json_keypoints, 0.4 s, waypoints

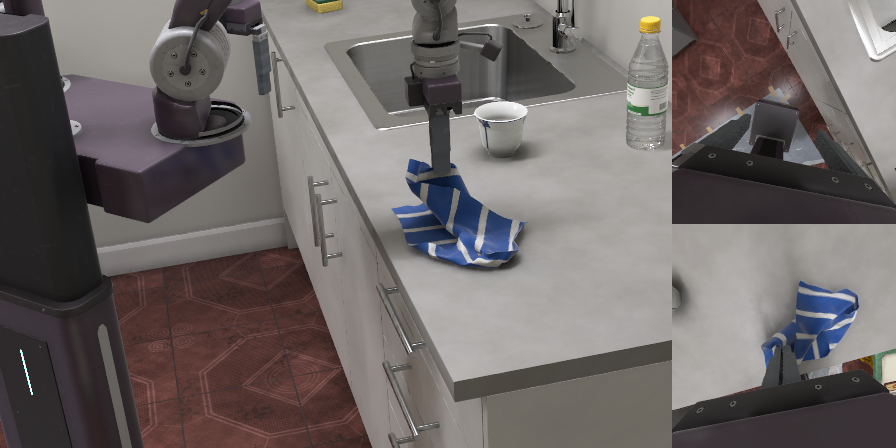R 245 -481 95, 0 0 -100, -76 -65 0, 2. L 343 -23 128, 0 0 -100, 0 -100 0, 110. Camera -1067 -1239 787, 72 53 -46, 55 -83 -9
{"right": {"points": [245.4, -480.9, 215.5, 253.3, -473.7, 95.4, 236.5, -488.1, 95.5]}, "left": {"points": [343.5, -23.6, 247.9, 343.3, -88.3, 127.8, 343.3, 41.7, 128.0]}}

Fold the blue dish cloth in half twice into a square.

{"right": {"points": [272.1, -454.0, 195.2, 261.4, -462.1, 75.6, 246.4, -474.8, 79.5]}, "left": {"points": [343.0, -23.7, 248.0, 342.9, -88.6, 127.9, 342.9, 41.4, 128.0]}}
